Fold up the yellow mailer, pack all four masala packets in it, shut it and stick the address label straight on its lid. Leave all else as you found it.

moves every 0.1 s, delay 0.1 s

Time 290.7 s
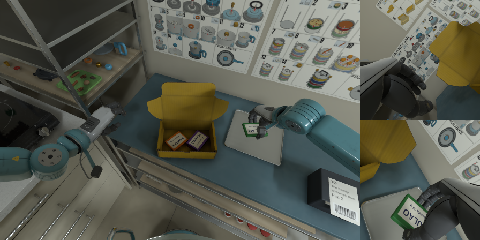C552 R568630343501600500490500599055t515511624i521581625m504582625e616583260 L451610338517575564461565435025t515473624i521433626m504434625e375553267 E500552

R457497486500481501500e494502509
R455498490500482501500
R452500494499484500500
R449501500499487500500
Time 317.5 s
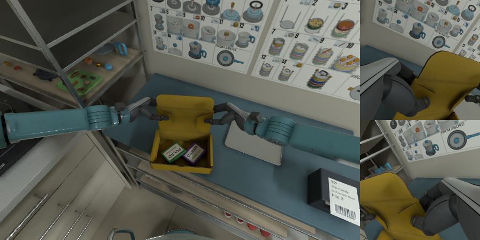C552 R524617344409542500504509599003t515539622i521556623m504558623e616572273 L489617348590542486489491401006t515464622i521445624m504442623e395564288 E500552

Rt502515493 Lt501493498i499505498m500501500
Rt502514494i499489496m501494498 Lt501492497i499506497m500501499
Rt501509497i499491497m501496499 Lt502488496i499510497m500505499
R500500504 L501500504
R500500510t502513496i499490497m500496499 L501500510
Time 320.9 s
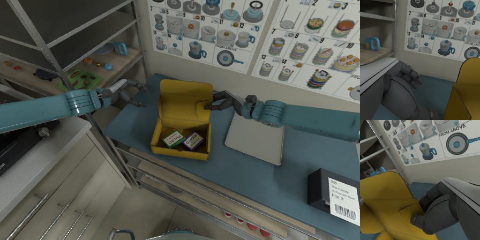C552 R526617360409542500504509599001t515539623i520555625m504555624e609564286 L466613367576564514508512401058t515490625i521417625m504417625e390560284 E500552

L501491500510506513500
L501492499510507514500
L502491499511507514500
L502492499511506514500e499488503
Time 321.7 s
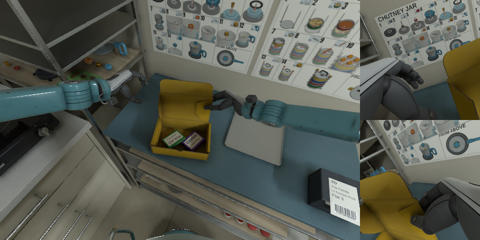C552 R526617360409542500504509599001t515539623i520555625m504554624e610564286 L466606367549583525479540411058t515490625i521417625m504417625e388551286 E500552

L503492499510506513500
L509490498506501513500
L517487498503496513500
L524485497500492513500
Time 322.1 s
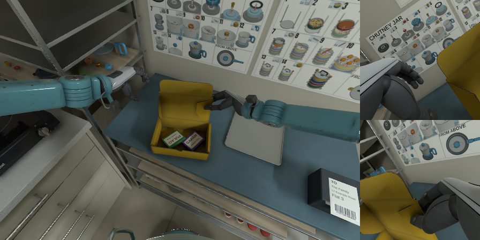C552 R526617360409542500504509599001t515538623i521554625m504554624e610564286 L467603367534588534464545418058t515490625i521417625m504417625e390546288 E500552

L529486497498489512500
L538492496498491508500e537484526
L545498494498495504500
L548502494499498502500
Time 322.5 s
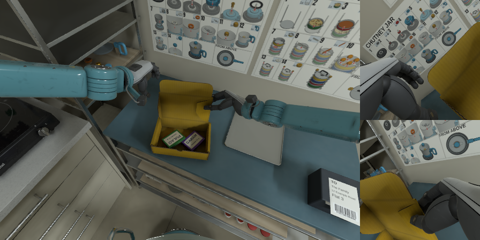C552 R526617360409542500504509599001t515538623i521554625m504554624e610564286 L479598365515592536468539414058t515490625i521417625m504417625e401538298 E500552

L547502495e539505517
L544503494e538504514
L539502495e533504510
L523501497
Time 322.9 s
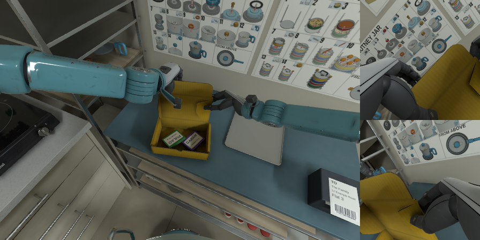C552 R526617360409542500504509599001t515538623i521554625m504554624e610564286 L498599363512593535469537413058t515490625i521417625m504417625e418539305 E500552

L508500499
hold
hold
L504499495500502500500
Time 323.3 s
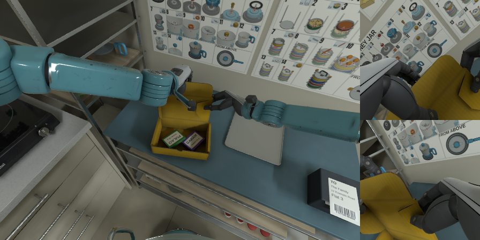C552 R526617360409542500504509599001t515538623i521554625m504554624e609564286 L504599362512593535469538413058t515490625i521417625m504417625e423540307 E500552

L508498489500504500500
L510497486500505500500
L509497485500504500500
L505498484499502500500
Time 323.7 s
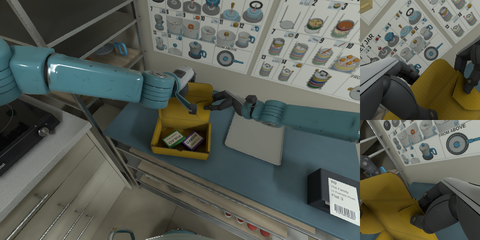C552 R526617360409542500504509599001t515538623i521554625m504554624e609564286 L507599359514593535465538414058t515490625i521417625m504417625e423540307 E500552

L500500483e499496500
Rt501518493m500494497 L498503483498500501500e498497500
Rt502518493m500493497 L497506483e496502499
Rt503521491i499490495m501492496 L498509484497501501500e497504499
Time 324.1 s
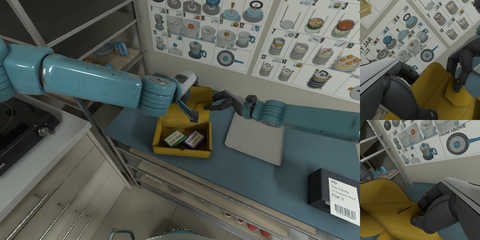C552 R526617359409542500504509600001t514538624i521553624m504554624e610564286 L508598352514593533463536414060t515490625i521414625m504417625e423539307 E500552

Rt503524490i499489495m501491496 L498513486496501501500i500505500e500503500
Rt505525489i499489495m501490495 L498517489495500502500i500506500e501506500
L498518491494500503500i500507500e502505500
Rt507526488i499491496m500489494 L499518495494500503500i500509500e505504501
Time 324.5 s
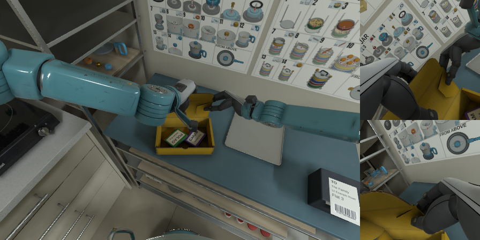C552 R526617359409542500504509600001t512537624i521550623m504556625e610564286 L507602346513595530463532413061t515490625i521412625m504417625e422541306 E500552

L499517498494500503500
L500512499i501510500
Rt510526488i500494497m501487493 L500505499i501511500
L500494499502501499500i501512500
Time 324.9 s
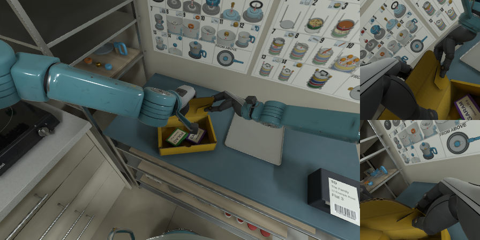C552 R526617359409542500504509600001t510537623i521549623m503557625e609564286 L507607345510597524462526411061t515490625i521412625m504417625e423542307 E500552

L501484502506501498500
R501498502500501500500 L502478509507501498500i500511500
Rt510525489m501486492 L503479513505500498500i500508500
L502487510i500504500e500492500
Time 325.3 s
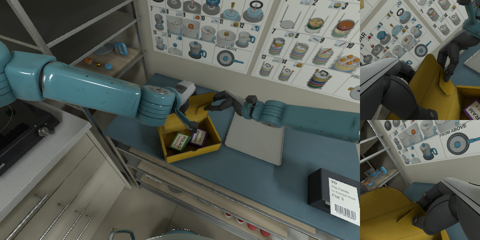C552 R526617360409542500504509600001t511539623i522551624m504557625e610564286 L507602347513595530462532413057t515490625i521421625m504417625e422541306 E500552

Rt510524490i498490496m501485492 Li500501500e500496500
L500499501501501500500i500498500
Li500497500
Li500496500
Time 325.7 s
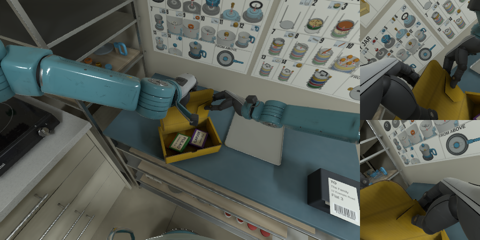C552 R526617360409542500504509600001t513539623i521552624m505557625e610564286 L507599350513594532463535414055t515490625i521424625m504417625e422539306 E500552

Li500496500
Li500496500
L498501505499499499500i500496500
Rt510523490m499484491 L493502516497497497500
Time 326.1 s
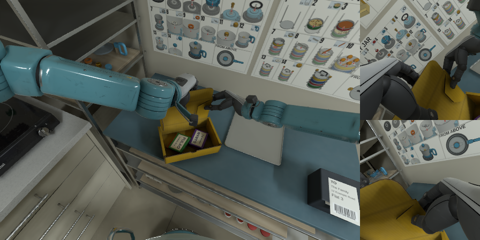C552 R526617360409542500504509600001t513539623i521553624m506557625e610564286 L507599350514594532462535414057t515490625i521419625m504417625e422539306 E500552

R499501500500501500500 L490502523496496496500i500499500e495499499
R500501500500504500500 L491501523497497496500
R502502499499507500500t510524489m504490494 L493500520497497497500
R503500499499510500500 L496500517497497497500
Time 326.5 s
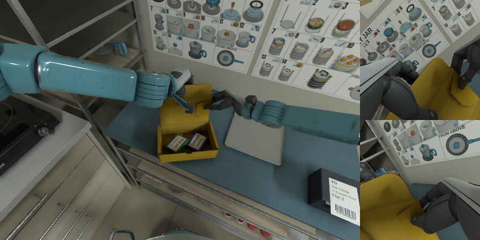C552 R526616360409542502506508599000t515538623i521553625m501554624e610566284 L505599357517594529468533411059t515490625i521417625m504417625e420539306 E500552

R503500500500511499500t508524489i499487494 L498499515497497497500
R503500501500511499500t507522491i499488495 L499500513497497497500
R503500501500511500500t507522490i499487494m502489493 L499500513498497497500
R503500500500511500500t507523489 L500501513498498498500
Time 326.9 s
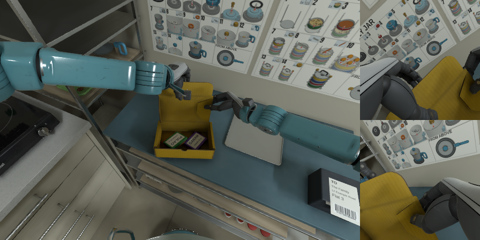C552 R527617360411542515521509597000t515539623i521554625m503555624e610578275 L503599364520595525473530408059t515490625i521417625m504417625e421539306 E500552

R503500499500511500500 L501500513497498497500e505497501
R502500500500511500500 L501500514497497497500
R502500500500510500500 L501500514497497497500
R501500500500510500500e489516488 L502502513497497498500
